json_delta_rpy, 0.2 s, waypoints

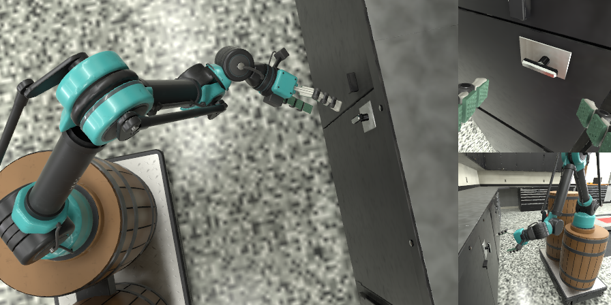R 355 -715 785, -46 -77 -44, -19 -40 90, 106. Camera 173 -462 1987, 10 -1 -100, -19 -98 -1

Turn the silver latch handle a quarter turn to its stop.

{"arm": {"position": {"x": 4.5, "y": 15.0, "z": 11.6}, "rotation": {"roll": 4.9, "pitch": -3.6, "yaw": 1.8}, "grip": 1.00}}
